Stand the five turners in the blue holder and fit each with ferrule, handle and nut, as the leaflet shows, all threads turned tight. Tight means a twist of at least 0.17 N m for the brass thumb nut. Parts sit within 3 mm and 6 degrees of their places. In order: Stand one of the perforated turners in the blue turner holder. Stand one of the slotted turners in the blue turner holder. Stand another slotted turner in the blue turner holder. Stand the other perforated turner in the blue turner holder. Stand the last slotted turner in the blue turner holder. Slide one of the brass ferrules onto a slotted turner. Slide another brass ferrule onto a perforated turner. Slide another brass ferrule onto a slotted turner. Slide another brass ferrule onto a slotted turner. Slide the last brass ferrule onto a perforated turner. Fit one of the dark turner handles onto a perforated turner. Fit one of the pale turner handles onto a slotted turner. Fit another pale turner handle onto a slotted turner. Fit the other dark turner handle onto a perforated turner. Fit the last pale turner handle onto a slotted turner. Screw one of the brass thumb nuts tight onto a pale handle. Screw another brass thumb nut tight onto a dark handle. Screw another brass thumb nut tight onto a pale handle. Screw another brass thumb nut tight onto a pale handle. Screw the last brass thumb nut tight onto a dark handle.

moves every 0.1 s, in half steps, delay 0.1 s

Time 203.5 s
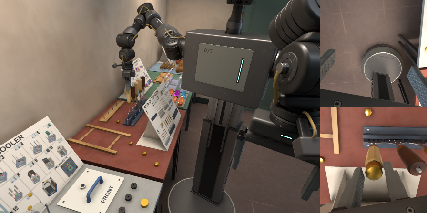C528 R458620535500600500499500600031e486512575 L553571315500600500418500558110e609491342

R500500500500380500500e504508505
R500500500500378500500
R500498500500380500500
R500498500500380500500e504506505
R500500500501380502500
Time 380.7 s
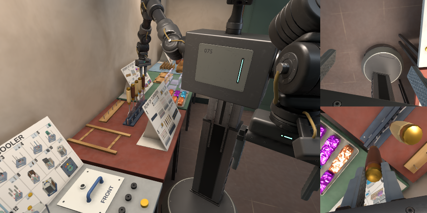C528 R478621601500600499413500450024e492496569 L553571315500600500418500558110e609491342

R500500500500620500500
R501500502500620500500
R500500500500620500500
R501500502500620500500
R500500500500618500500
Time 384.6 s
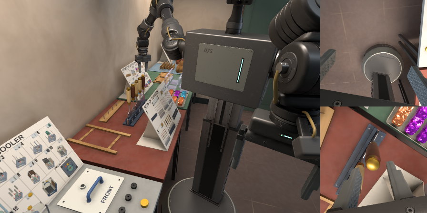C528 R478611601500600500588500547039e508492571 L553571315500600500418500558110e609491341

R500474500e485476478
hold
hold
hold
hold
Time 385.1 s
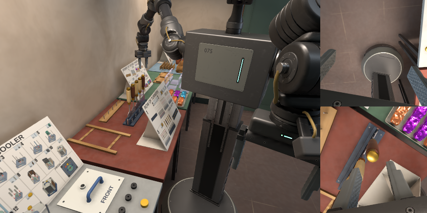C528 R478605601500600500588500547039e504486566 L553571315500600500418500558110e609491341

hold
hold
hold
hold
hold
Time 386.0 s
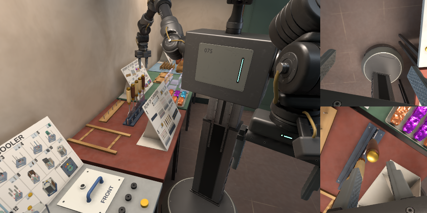C528 R478605601500600500588500547039e504486566 L553571315500600500418500558110e609491341

done
